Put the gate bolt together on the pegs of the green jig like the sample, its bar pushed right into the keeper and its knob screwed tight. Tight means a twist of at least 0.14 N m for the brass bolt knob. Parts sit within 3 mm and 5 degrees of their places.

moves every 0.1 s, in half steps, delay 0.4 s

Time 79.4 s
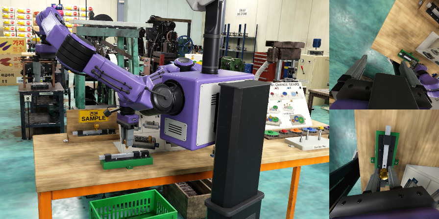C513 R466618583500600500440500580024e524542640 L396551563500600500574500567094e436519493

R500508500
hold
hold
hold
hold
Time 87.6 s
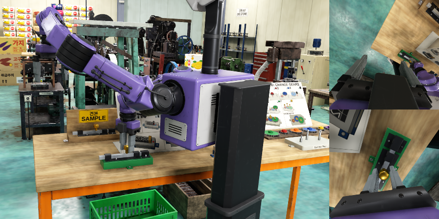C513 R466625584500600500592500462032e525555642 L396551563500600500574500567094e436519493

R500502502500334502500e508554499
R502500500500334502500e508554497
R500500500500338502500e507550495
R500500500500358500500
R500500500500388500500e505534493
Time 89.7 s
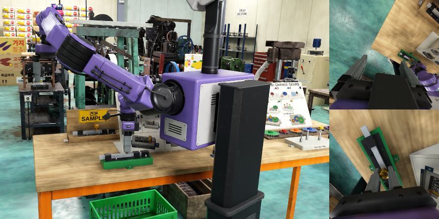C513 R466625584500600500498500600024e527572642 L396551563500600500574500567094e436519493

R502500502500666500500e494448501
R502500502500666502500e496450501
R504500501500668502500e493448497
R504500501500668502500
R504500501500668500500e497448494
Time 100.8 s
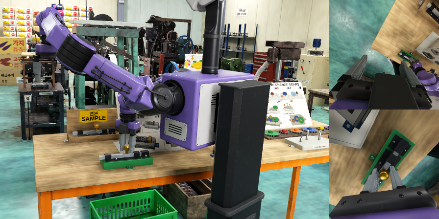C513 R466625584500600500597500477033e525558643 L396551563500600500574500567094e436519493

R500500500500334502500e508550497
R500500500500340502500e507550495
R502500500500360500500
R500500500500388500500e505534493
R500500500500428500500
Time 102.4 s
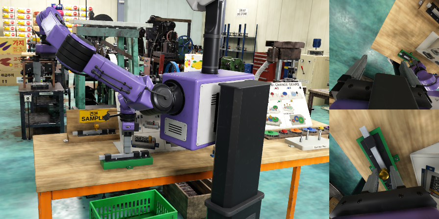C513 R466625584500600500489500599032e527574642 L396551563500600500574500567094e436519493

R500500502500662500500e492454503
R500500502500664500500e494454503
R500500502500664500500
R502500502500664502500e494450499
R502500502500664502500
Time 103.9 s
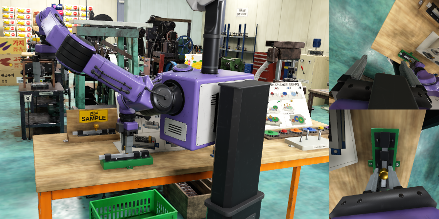C513 R466625584500600500545500411024e524549641 L396551563500600500574500567094e436519493

R506500501500664498500
R506500499500664500500e499442458
R504500499500660500500
R504500499500640500500
R504500499500612500500e500464464
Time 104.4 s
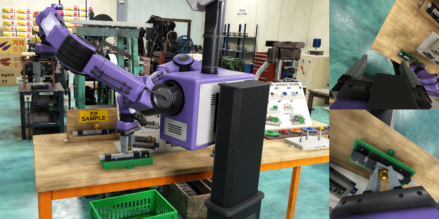C513 R466625584500600500442500418024e523537636 L396551563500600500574500567094e436519493

R504500499500572500500
hold
hold
hold
hold
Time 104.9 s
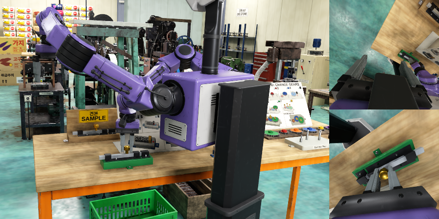C513 R466625584500600500400500503024e523527628 L396551563500600500574500567094e436519493

hold
R504500499500492500515
R504500499500476500508
R504500499500438498500
R500500500500396500500e498538535
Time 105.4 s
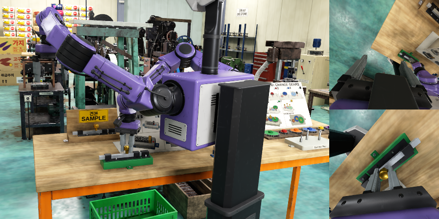C513 R466625584499600500402499520024e524526626 L396551563500600500574500567094e436519493

R498500500500364500500
R498500502500348500500e500558547
R500500502500344500500
R500500502500342500500e501564540
R502500500500340500500
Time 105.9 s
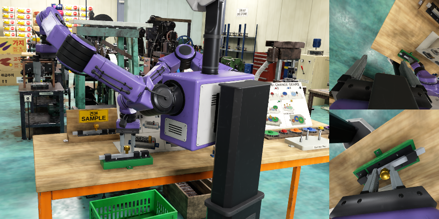C513 R467625583500600500401500487032e523528628 L396551563500600500574500567094e436519493

R500500502500340500500e501562530
R500500502500340502500e502558526
R500500502500340502500e502560522
R502500500500340502500e503558520
R502500500502342500500e502556514
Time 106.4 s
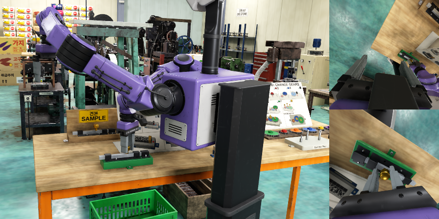C513 R467625584500600500460500408032e523539637 L396551563500600500574500567094e436519493

R500500500502342500500
R500500500502340500500e504556510
R500502500500340500500
R500502500500340500500e508558509
R500500500500340500500
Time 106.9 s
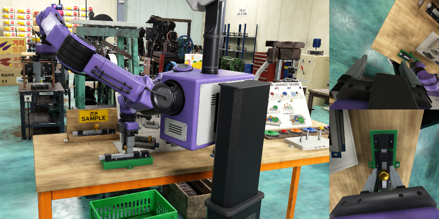C513 R467625584500600500560500420032e524550641 L396551563500600500574500567094e436519493

R500500500500340500500e509554505
R500500500500340500500
R500500500500342500500e508554499
R500500500500342500500
R500500500500344502500e507552495
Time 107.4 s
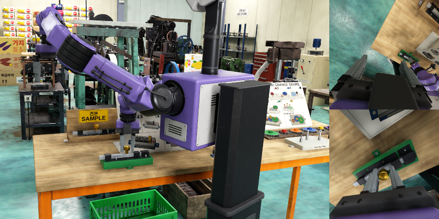C513 R466625584500600500599500513032e525560643 L396551563500600500574500567094e436519493

R500500500500364502500
R502500500500390500500
R500500500500428500500
R500500500e502512498
Re502510498
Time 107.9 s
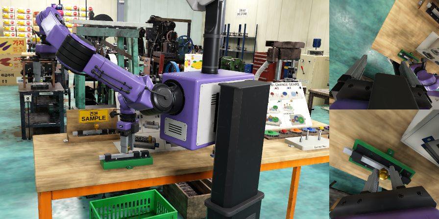C513 R466625584500600500539500592032e526569643 L396551563500600500574500567094e436519493

hold
hold
hold
R500500500500508500467
R500500500500522500500
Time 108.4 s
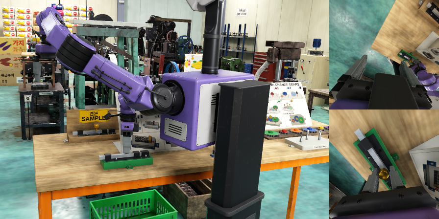C513 R466625584500600500500500600032e527573642 L396551563500600500574500567094e436519493

R500500500500562500500e496482503
R502500500500602500500e497472507
R502500502500634500500
R502500502500650500500e495456507
R502500502500656500500e495454505
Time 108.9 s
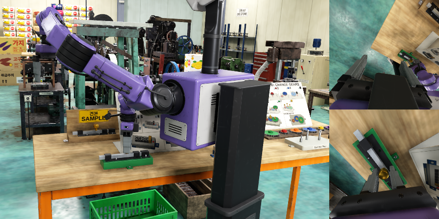C513 R466625584500600500506500600032e527573642 L396551563500600500574500567094e436519493

R502500500500658500500
R504500501500660500500e494450501
R504500501500660500500e496450501
R504500501500660500500e496450499
R504500501500660500500e495452495
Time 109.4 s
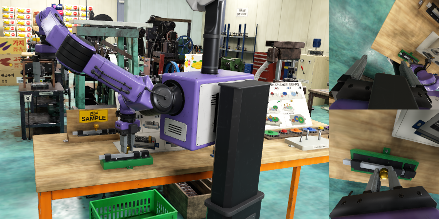C513 R466625584500600500586500551024e526565643 L396551563500600500574500567094e436519493

R507500503500660500500
R507500503500660500500e497448492
R507500503500660500500
R509500503500658498500e495446485
R509502503500658498500e497442482
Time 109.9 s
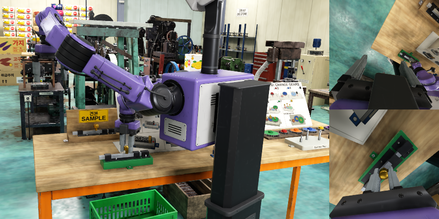C513 R466626583500600500592500460024e525557642 L396551563500600500574500567094e436519493

R509502503500658498500e496444478
R509502503500660498500e496444474
R508502501500660498500e497444472
R508500501500660498500e499442470
R508500501500660500500e498444466
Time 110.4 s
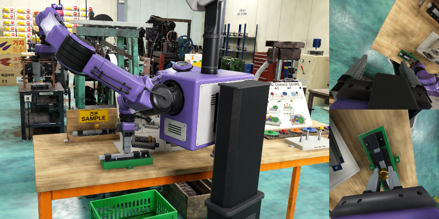C513 R466626584499600500512500401024e524547640 L395551563500600500574500567094e436519493

R506500499500660500500e500444462
R506500499500656500500
R506500499500636500500
R504500499500608500500e503460467
R504500499500570500500
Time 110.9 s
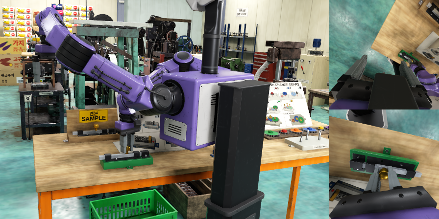C513 R466626584500600500420500441024e523536635 L396551563500600500574500567094e436519493

R504500499500540500500
hold
hold
hold
hold
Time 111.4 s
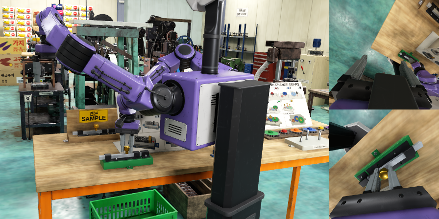C513 R466626584500600500401500513024e523527627 L396551563500600500574500567094e436519493

R504500499500500500535
hold
hold
hold
R500496500500498500500
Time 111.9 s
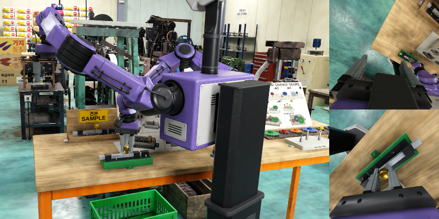C513 R466626584500600500402500517042e523527627 L396551563500600500574500567094e436519493

R500478500500484500500
R500452498500464500500
R500416498500436500500e521484529
R500386498500414500500e529482538
R500372500500404500500e529484540
R500374502500404500500e528484534
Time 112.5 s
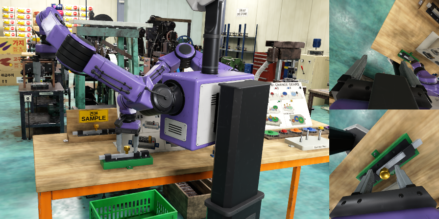C513 R466625584500600500401500516059e524526627 L396551563500600500574500567094e436519493

R501398504500420498500e520490525
R501426504500442498500
R500456502500466498500
hold
hold
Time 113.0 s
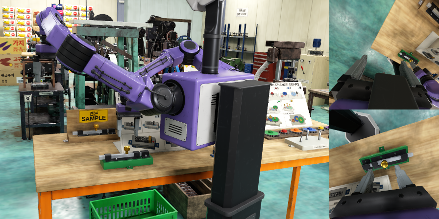C513 R466603583499600500408499461059e529522634 L396551563500600500574500567094e436519493

hold
hold
hold
hold
hold
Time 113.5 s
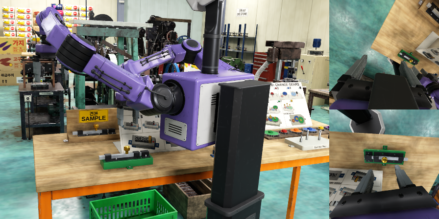C513 R466596584500600500418500443059e530522635 L396551563500600500574500567094e436519493

hold
hold
hold
hold
hold
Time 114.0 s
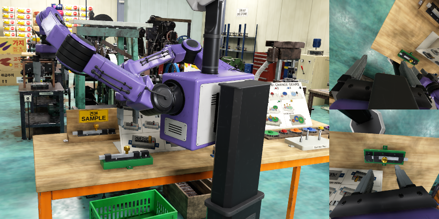C513 R466596584500600500418500443059e530522635 L396551563500600500574500567094e436519493

hold
hold
hold
hold
hold
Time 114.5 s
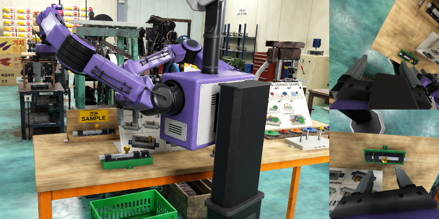C513 R466596584500600500418500443059e530522635 L396551563500600500574500567094e436519493

done
